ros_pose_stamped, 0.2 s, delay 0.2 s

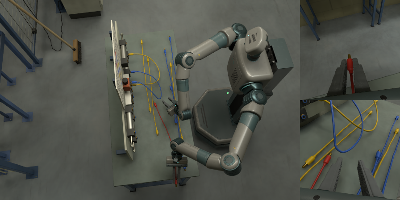R 575 68 927, 35 -68 -64, -89 -46 0, 38. L 589 627 935, 11 76 -64, 99 -14 0, 15. Base. Camera 706 783 2715, -1 -38 -93, -99 11 -4
right_pose: {position: {x: 0.5746, y: 0.0680, z: 0.9272}, orientation: {x: 0.773, y: -0.473, z: 0.361, w: 0.219}}
right_gripper: {position: 0.0384}
left_pose: {position: {x: 0.5893, y: 0.6272, z: 0.9354}, orientation: {x: -0.684, y: -0.594, z: -0.320, w: 0.279}}
left_gripper: {position: 0.0146}
base: {forward: 0.0000, left: 0.0000, turn_left: 0.000}

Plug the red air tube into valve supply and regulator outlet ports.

right_pose: {position: {x: 0.5779, y: 0.0674, z: 0.9171}, orientation: {x: 0.773, y: -0.473, z: 0.361, w: 0.219}}
right_gripper: {position: 0.0324}
left_pose: {position: {x: 0.5892, y: 0.6262, z: 0.9356}, orientation: {x: -0.684, y: -0.594, z: -0.319, w: 0.279}}
left_gripper: {position: 0.0000}
base: {forward: 0.0000, left: -0.0001, turn_left: 0.000}
